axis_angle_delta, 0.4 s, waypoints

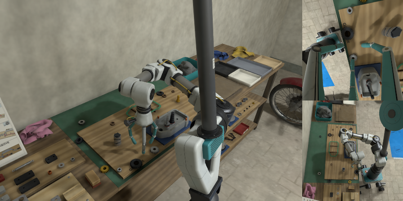R 338 19 94, 0 0 -100, 66 -75 0, 68, tips 0 -40 200, 35 20 199, -35 20 199. Base. Camera -138 632 872, 48 -67 -56, -80 -60 3

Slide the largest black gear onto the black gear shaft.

position: -0.4 5.2 -4.5; rotation: 0.01 -0.08 1.00 4.5; gripper: 6.9; thumb: 0.0 0.0 0.0; index: 0.0 0.0 0.0; middle: 0.0 0.0 0.0
base: 0.0 0.0 0.0
